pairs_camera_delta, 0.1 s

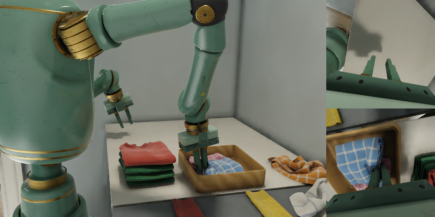R 118 179 903, 15 94 30, -94 23 -25, 8. L -158 62 1263, 29 86 41, 90 -39 20, 30. Base. Camera 1222, 1 -97 -24

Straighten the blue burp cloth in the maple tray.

R: position x=-5 y=+0 z=+1 rotation rx=-0.6 ry=-0.3 rz=+1.4 grip=-1 | L: position x=+0 y=+0 z=+0 | base forward=+0 left=+0 turn_left=+0.0
